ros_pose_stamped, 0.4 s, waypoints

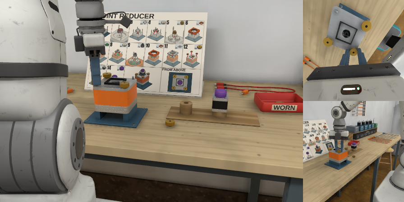R 460 87 121, 0 -1 -100, -88 -48 1, 23. Base. Camera -222 -220 334, 91 21 -35, 22 -97 -1
pose: {position: {x: 0.4601, y: 0.0873, z: 0.1207}, orientation: {x: 0.860, y: -0.511, z: 0.001, w: 0.003}}
gripper: {position: 0.0234}
base: {forward: 0.0000, left: 0.0000, turn_left: 0.000}

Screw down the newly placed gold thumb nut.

pose: {position: {x: 0.4602, y: 0.0873, z: 0.1204}, orientation: {x: 0.566, y: -0.825, z: -0.001, w: 0.003}}
gripper: {position: 0.0190}
